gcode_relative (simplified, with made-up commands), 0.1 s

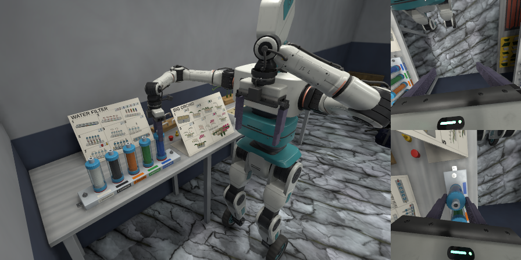R 458 -362 971, 0 0 -100, 25 97 0, 56. L 406 170 1186, 0 0 -100, 0 100 0, 128. Base. Camera 927 476 1516, -57 -66 -48, -75 66 -2

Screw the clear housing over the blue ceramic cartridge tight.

T1 G91 G1 X-0.7 Y-0.4 Z0.8 A0.0 B0.0 C-10.9 S53.6
